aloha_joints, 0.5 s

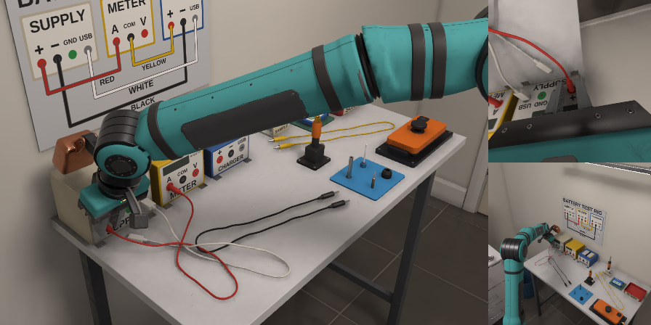R joints -17 18 96 -18 48 44, 861 196 50, 39 -12 -92, 29 96 0, 22. Camera 320 771 658, 36 -77 -53, -90 -43 1
[-0.302, 0.307, 1.670, -0.310, 0.835, 0.768, 0.20]

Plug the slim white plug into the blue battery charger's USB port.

[-0.298, 0.252, 1.709, -0.304, 0.787, 0.669, 0.20]
